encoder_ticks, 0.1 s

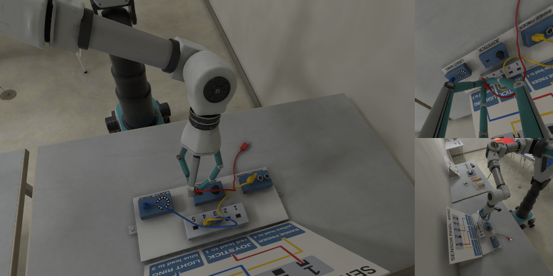R joints 99 7 -116 88 80 -73 61, 663 37 930, 29 -17 -94, 89 42 20, 7, tips 0 -4 198, 12 6 199, -11 5 199. Torso joints 400. Camera 849 -62 1503, -46 28 -84, 39 92 9
3173,2124,726,3045,2957,1222,2737,7,0,-4,198,12,6,199,-11,5,199,400

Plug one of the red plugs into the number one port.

3152,2111,724,3038,2864,1267,2903,11,0,1,196,-17,-1,187,18,-2,186,400
